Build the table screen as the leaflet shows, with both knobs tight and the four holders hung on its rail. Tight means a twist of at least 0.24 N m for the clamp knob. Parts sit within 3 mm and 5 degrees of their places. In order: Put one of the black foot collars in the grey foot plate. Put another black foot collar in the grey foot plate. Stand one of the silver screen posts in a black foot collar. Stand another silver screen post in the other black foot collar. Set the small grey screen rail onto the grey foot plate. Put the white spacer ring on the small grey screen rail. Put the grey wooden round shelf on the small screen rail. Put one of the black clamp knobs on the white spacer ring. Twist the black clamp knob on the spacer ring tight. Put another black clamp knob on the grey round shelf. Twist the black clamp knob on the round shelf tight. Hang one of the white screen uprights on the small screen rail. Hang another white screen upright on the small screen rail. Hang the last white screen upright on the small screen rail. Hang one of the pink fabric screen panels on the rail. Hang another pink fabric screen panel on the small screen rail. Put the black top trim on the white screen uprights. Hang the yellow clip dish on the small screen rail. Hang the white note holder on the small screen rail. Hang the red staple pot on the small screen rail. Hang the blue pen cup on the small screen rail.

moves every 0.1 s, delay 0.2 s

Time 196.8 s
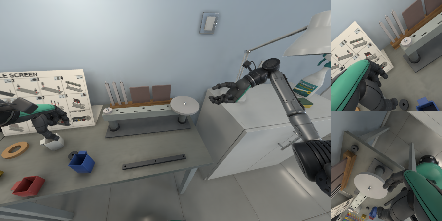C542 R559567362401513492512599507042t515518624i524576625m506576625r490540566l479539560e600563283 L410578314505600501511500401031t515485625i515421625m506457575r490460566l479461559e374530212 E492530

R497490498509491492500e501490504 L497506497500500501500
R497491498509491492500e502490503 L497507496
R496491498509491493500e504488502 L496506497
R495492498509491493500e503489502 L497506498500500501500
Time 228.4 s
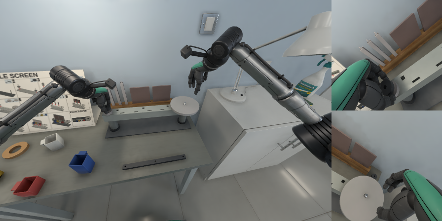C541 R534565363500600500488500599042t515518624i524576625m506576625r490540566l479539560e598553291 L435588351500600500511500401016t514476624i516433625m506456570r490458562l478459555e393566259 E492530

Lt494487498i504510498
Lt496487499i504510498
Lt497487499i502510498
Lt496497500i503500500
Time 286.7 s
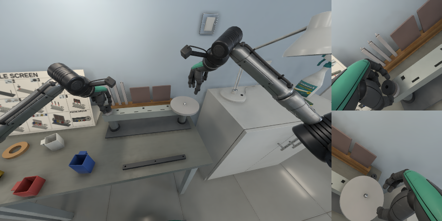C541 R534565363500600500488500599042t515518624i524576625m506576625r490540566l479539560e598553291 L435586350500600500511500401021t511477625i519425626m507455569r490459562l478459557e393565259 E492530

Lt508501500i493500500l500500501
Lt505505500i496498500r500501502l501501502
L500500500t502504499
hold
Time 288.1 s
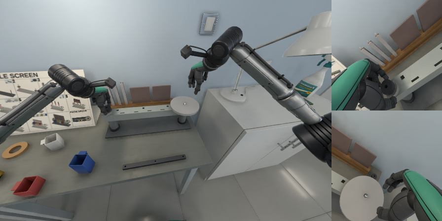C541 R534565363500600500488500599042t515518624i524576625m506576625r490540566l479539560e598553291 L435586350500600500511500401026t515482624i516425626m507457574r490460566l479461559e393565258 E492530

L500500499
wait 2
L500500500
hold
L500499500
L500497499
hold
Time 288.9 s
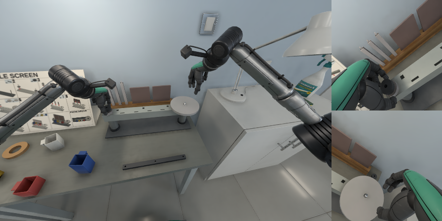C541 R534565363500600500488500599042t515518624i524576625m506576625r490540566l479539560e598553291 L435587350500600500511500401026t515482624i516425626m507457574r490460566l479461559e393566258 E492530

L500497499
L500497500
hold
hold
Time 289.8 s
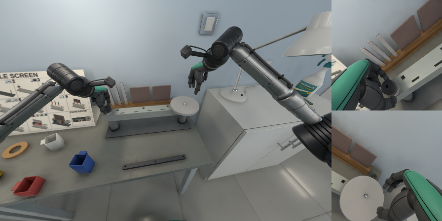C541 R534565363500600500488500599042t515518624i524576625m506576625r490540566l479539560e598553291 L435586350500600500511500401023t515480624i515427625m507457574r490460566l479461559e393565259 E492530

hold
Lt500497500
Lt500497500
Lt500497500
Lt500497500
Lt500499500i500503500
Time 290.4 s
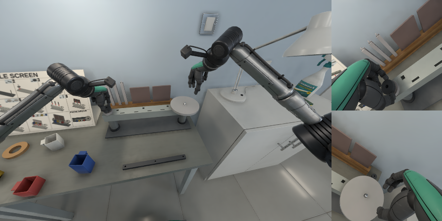C541 R534565363500600500488500599042t515518624i524576625m506576625r490540566l479539560e598553291 L435586350500600500511500401018t515474624i515426625m507457574r490460566l479461559e393565259 E492530

Lt500495499i500507499m500500498r500500498l500500499
Lm500500497r500500497l500500497
Lm500500497
Lt500495499i501506499m500500497r500500497l500500497
Lm500500497r500500497
Lt500494499m500500497l500499498
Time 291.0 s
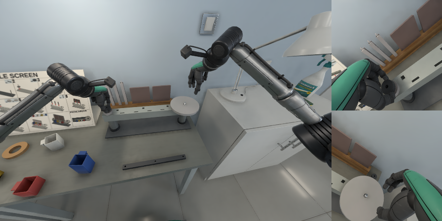C542 R534561362500600500488500599042t515518624i524576625m506576625r490540566l479539560e598549290 L435582350500600500511500401016t515473624i515427625m507456571r491460563l479461557e393561258 E492530

Li500507499m500500497r499499498l500499498
Lm500500497r499499498
Ll500499498
Lt500493498m500499498r500499498
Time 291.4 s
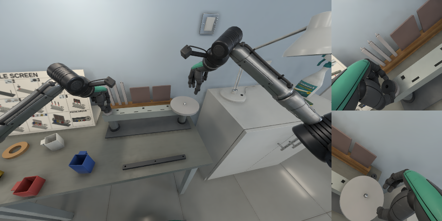C541 R534565363500600500488500599042t515518624i524576625m506576625r490540566l479539560e598553291 L435586350500600500511500401015t515472624i515427625m507456567r490459560l479460554e393565259 E492530

Li501508499m500499498
Lr500499498l500499499
hold
Lt500492498m500500499r500499499l500499499
Li501509498r500499499
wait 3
Lt500491498i501509498
Li501510498
hold
hold
L500500499500503500500t500490497i501511498
L500500499500509500500
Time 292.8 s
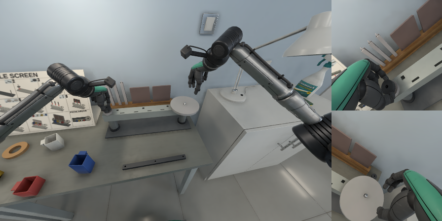C542 R534561362500600500488500599042t515518624i524576625m506576625r490540566l479539560e598549290 L435582350500600500511500401015t515472624i515428625m507455563r490457556l478458551e393561258 E492530

L499500500500514500500
L500499500500517500500t500490498i502512498
L500499500500517500500t499489498
L500499500500516500500t498489497i502512497
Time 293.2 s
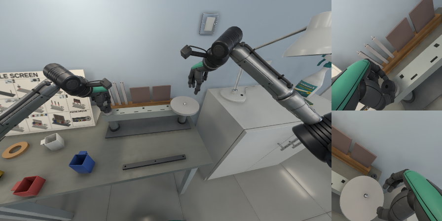C541 R534565363500600500488500599042t515518624i524576625m506576625r490540566l479539560e598553291 L435586350500600500498500400015t517472624i514428625m507455563r490457556l478458551e392565257 E492530

L500500499500516500500
L500500499500517499500
L500500500500517499500
L500499500500517500500
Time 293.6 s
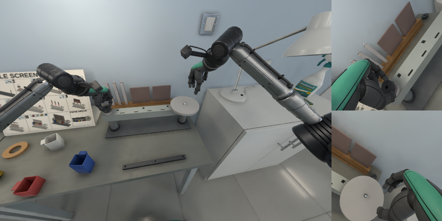C542 R534561362500600500488500599042t515518624i524576625m506576625r490540566l479539560e598549290 L435582350500600500474500403014t518471624i514428625m507455563r490457556l478458551e391560256 E492530

L499499500500516500500t495489497i502512498
L498499501500516500500
L499499500500516500500
L499499500500516500500
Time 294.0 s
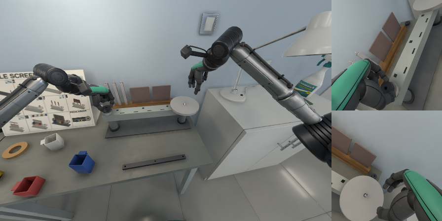C541 R534565363499600500488500599042t515518624i524576625m506576625r490540566l479539560e598553291 L435586350500600500452500412012t518471624i515432624m507455563r490457556l478458551e390564257 E492530

L498499500500516500500
L499499501501516500500
L499499501501516500500
L499499501500516500500t493491497i501507498
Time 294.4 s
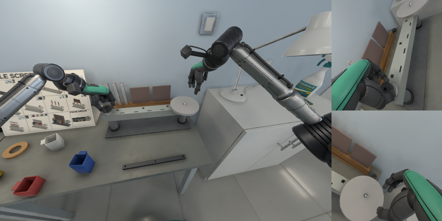C541 R534565363499600500488500599042t515518624i524576625m506576625r490540566l479539560e598553291 L436586349500600500434500425010t519469624i515433624m507455563r490457556l478458551e392564258 E492530

L498499502500513500500
L498499502500507500500i501504499
Lt492492498
hold
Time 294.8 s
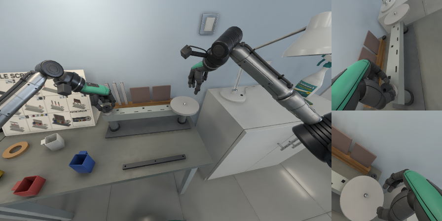C541 R534565363500600500488500599042t515518624i524576625m506576625r490540566l479539560e598553291 L436586349501600500421500439008t519469623i516436624m507455563r490457556l478458551e393564261 E492530

hold
L499499503500507501500
L499499502500521501500
L500499501500531500500
L500500501500535500500t491493497i500501500
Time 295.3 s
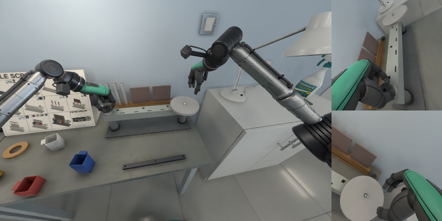C541 R534564363500600500488500599042t515518624i524576625m506576625r490540566l479539560e598553291 L436586349500600500418500443007t519468624i517437624m507455563r490457556l478458551e394564262 E492530

L499499501501534500500t497494498i500502500
L500499501501532500500t497491497i500505499
L502499501500531500500
L502499500500529501500i500504499
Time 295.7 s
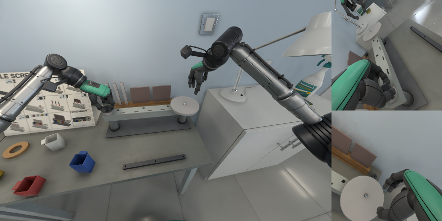C541 R534564363500600500488499599042t515518624i524576625m506576625r490540566l479539560e598553291 L436586348500600500401500485002t521465623i517439623m507455563r490457556l478458551e400561270 E492530

L502499501500518501500t494494499
L501500501500498500500i500502500
Lt493495499
Lt493494499i500502500
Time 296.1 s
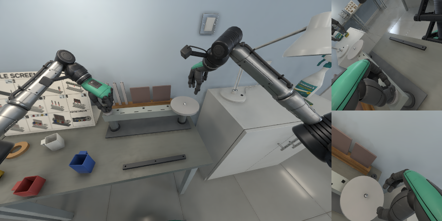C541 R534565363500600500488500599042t515518624i524576625m506576625r490540566l479539560e598553291 L436586347500600500402500521000t523460621i517444622m507455563r490457556l478458551e407556276 E492530

Lt494495499i500503500
Lt494494498
L501500501t494494498i500503499
Lt494499499i500499500m500500501r500500501l501501501
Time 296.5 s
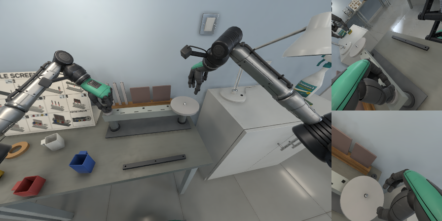C541 R534565363500600500488500599042t515518624i524576625m506576625r490540566l479539560e598553291 L436586347501600500401501515000t522458622i517445623m507455563r490457556l478458551e406558275 E492530

Lt493512502i499488502m500501505r500503503l501502503
L501500501t493522502i498481502m499501509r500503506l500501505
Lt493524502i499482502m500501505r500501507l500501504
Lt491525502m500500502
Lt490525501m500500502r500499503l500500502
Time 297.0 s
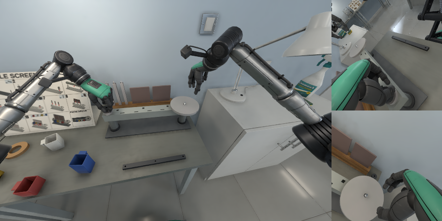C541 R534565363500600500488500599042t515518624i524576625m506576625r490540566l479539560e598553291 L436586347501600500401501515000t522460622i516439624m507456566r490459559l479460553e405558275 E492530

Lt489525501m500500504r500500502l500500502
Lt488525501
Lt487525501
Lt497502500l500500501
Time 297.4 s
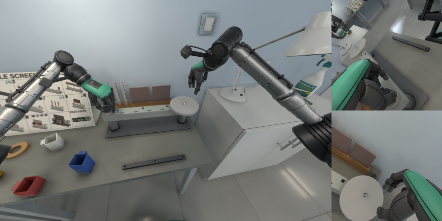C541 R534565363499600500488499599042t515518624i524576625m506576625r490540566l479539560e598553291 L437586347501600501401501515017t521473622i515425625m506457572r490459565l478460558e405558275 E492530

Lt504490501
Lt505488501l501501501
Lt504492500
hold
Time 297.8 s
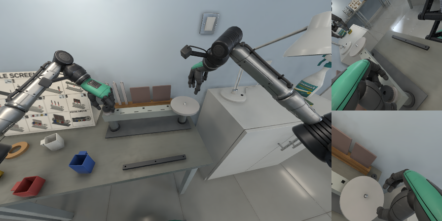C542 R534561362500600500488500599042t515518624i524576625m506576625r490540566l479539560e598549290 L436582347501600500401501515034t511490624i515425625m507457574r490460566l478460559e406553274 E492530

hold
hold
hold
hold
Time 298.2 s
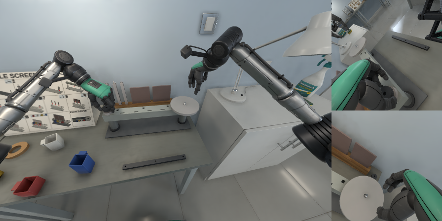C542 R534561362500600500488500599042t515518624i524576625m506576625r490540566l479539560e598549290 L436582347501600500401500515026t515482624i515425625m507457574r490460566l479461559e406553274 E492530

hold
L499499500
L498499501500499500500
L498500502500498500500
L498500502
L498500501
L498499501
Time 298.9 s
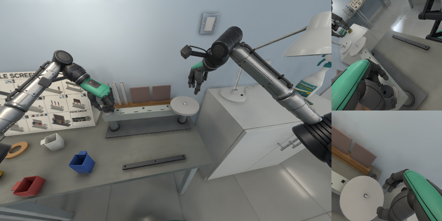C541 R534565363500600500488500599042t515518624i524576625m506576625r490540566l479539560e598553291 L435586348501600500401501514026t515482624i515425625m507457574r490460566l479461559e405557275 E492530

hold
L499499501
hold
hold
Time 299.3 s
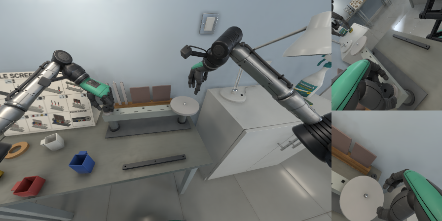C541 R534565363500600500488500599042t515518624i524576625m506576625r490540566l479539560e598553291 L435586348501600500401501513026t515482624i515425625m507457574r490460566l479461559e406557275 E492530

hold
Lt500497500i500504500
L500500500i500505500
Lt500496500i500505500
Lt500496500i500505500
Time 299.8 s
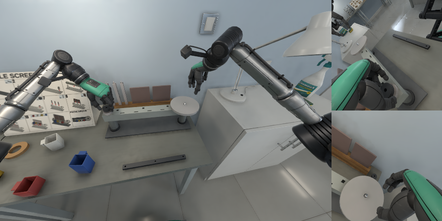C541 R534565363500600500488500599042t515518624i524576625m506576625r490540566l479539560e598553291 L435586349501600500401500513026t515482624i515426625m507457574r490460566l479461559e406557275 E492530

Lt500496500i500505500
Lt500497500i500505500
Lt500496500i500505500
Lt500501500i500501500
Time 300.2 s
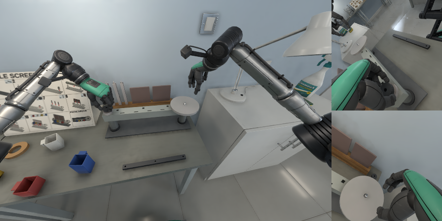C541 R534565363500600500488500599042t515518624i524576625m506576625r490540566l479539560e598553291 L434586349501600500401500513017t515477624i516433626m507457574r490460566l479461559e406557275 E492530

Lt500496499i500505498m500500499
Lt500493499i500507498m500500497r500500497l500500497
Li501507498
Lt500493499i501507499m500500497r500500497
Li501508498m500500497r500500497l501499498
Lt500492498i501509498m500500497l501499498
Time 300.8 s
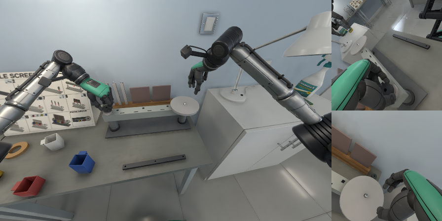C541 R534565363500600500488500599042t515518624i524576625m506576625r490540566l479539560e598553291 L435586349500600500401500513014t515475624i515435625m507457571r490460563l479461557e406557275 E492530

Lm500500497r500500497l501499498
Lm500500497r500500497l500500498
Lt500492498m500500497l500500498
Li501509497m500500497r500499497l500500498
Lt500491498i501510497m500500497l500499498
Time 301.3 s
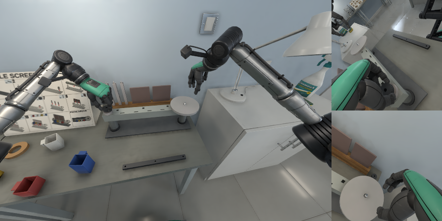C541 R534565363500600500488500599042t515518624i524576625m506576625r490540566l479539560e598553291 L435586349501600500401500513014t516475624i515435625m507456567r490460560l479460554e406557275 E492530

Lm500499498
Lr499499499
Lm500499499l500499499
Lt500490498i502511497r500499499
Lr500498499
hold
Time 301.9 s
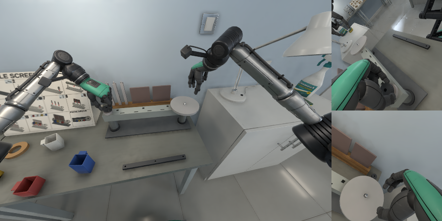C541 R534565363500600500488500599042t515518624i524576625m506576625r490540566l479539560e598553291 L435586349501600500401500513014t516475624i515435625m507455563r490458556l478458551e406557275 E492530

hold
Lt500489498
hold
Li501512497
Lt500489497
hold
Lt500488497i502513496
L500500500500502500500
L500500500500506500500
L500499500500509500500
L500499500500510500500
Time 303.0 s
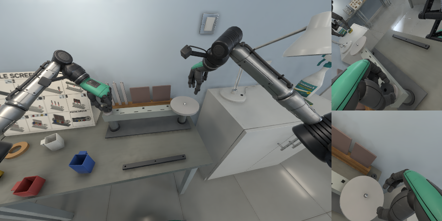C541 R534565363500600500488500599042t515518624i524576625m506576625r490540566l479539560e598553291 L435586349501600500401501515014t516474624i515435625m507455563r490457556l478458550e406557276 E492530

L500500500500511500500
L500500500500511500500
L501499500500511500500
L502499500500511500500
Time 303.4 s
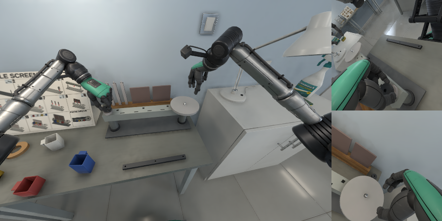C541 R534565363500600500488500599042t515518624i524576625m506576625r490540566l479539560e598553291 L434586348501600500404501529012t517474624i515437625m507455562r490457556l478458550e409554278 E492530

L502499500500511500500
L502499501500512500500t497488497i501508498
L501499500500512500500
L501499500500511500500
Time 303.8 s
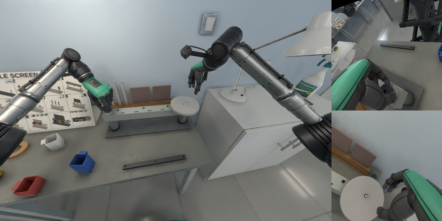C541 R534565363500600500488500599042t515518624i524576625m506576625r490540566l479539560e598553291 L434586348501600500409501542011t518473624i516440624m507455562r490457556l478458550e413552281 E492530

L501500500501511500500
L502499500501511500500
L502499500500510500500t497489497i501509497
L501499500500509500500
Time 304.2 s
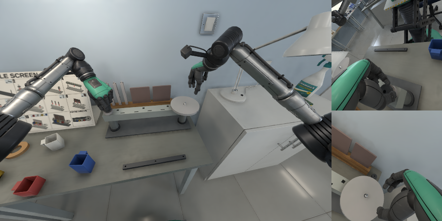C541 R534565363500600500488500599042t515518624i524576625m506576625r490540566l479539560e598553291 L434586348501600500418500557008t519472624i516441624m507455562r490457556l478458550e416548284 E492530

L501499500500509500500
L501499500500508500500i501509497
L502499501500507500500
L501499500500507499500t497491498i501508498
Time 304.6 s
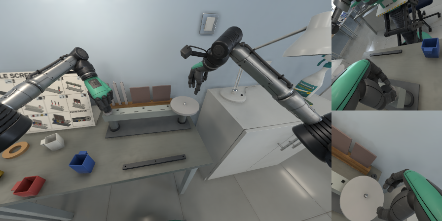C541 R534565363500600500488500599042t515518624i524576625m506576625r490540566l479539560e598553291 L433586347500600500425500566007t519470623i516442624m507455562r490457556l478458550e418543285 E492530

L501498500500507499500
L501498500500506500500t497492498
L502499501500505500500t497492498i501505498
L502499500501504500500
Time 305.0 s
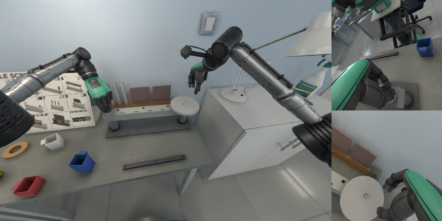C541 R534565363500600500488500599042t515518624i524576625m506576625r490540566l479539560e598553291 L433586347501600499432501573000t519466623i517447623m507455562r490457556l478458550e422538287 E492530

L501499499501504500500i501505498
L500499499500504500500i501505499
L501499500500503500500t497494498
L502499500500503500500i500504499
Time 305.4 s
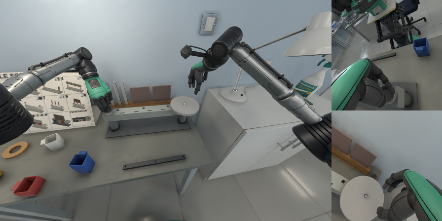C541 R534565363500600500488500599042t515518624i524576625m506576625r490540566l479539560e598553291 L432586347501600500436500577000t519463622i517450622m507455562r490457556l478458550e423537287 E492530

L501499500500503500500t497494498
L501499500500504500500i500505498
L501499500500504500500t498493498
Lt497504502i499491503m499501506r500502505l501502504
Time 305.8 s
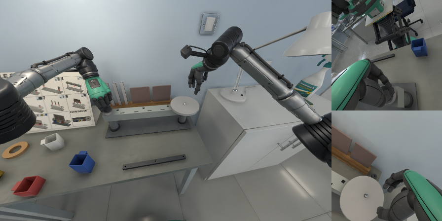C541 R534565363500600500488500599042t515518624i524576625m506576625r490540566l479539560e598553291 L432586347500600500440500580000t519462622i517450623m507455562r490457556l478458550e425535288 E492530

Lt496500502m499501512r500503510l501503509
hold
Lt496497501
L500500500t496502500i499498500r500500502
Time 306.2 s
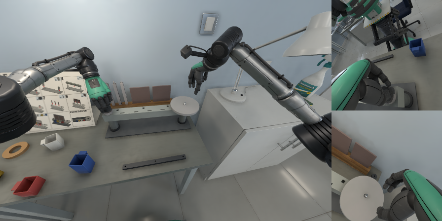C541 R534565363500600500488500599042t515518624i524576625m506576625r490540566l479539560e598553291 L432586347500600500442500581000t518463624i516444625m506457569r490459561l479460555e426535288 E492530

Lt496510500i499493500
L501500500t496519499i499488500
Lt496525498i499485500
Lt496523498
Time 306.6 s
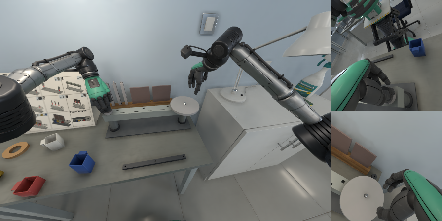C541 R534565363500600500488500599042t515518624i524576625m506576625r490540566l479539560e598553291 L431586347500600500442500581004t517466624i516438625m506456574r490460566l479461559e426534288 E492530

Lt499509499
Lt501497501i500498500
Lt502493501
hold
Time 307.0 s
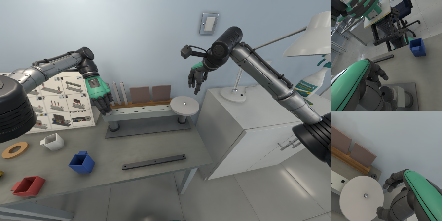C542 R534561362500600500488500599042t515518624i524576625m506576625r490540566l479539560e598549290 L432582346500600500442500582033t513489623i515425625m506456574r490460566l479461559e427530288 E492530

hold
hold
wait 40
L502501498499503500500e505497501
L501501499500505500500e511494503
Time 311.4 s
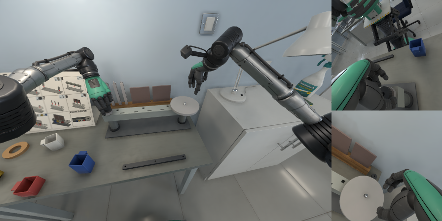C541 R534565363500600500488500599042t515518624i524576625m506576625r490540566l479539560e598553291 L432586347500600500442500582027t515483624i515424625m506456574r490460566l479461559e427534288 E492530

L500499500501506500500e512493503
L499497500501506500500e509494502
L499499499500506500500e506497501
L500500499500506500500e504497501
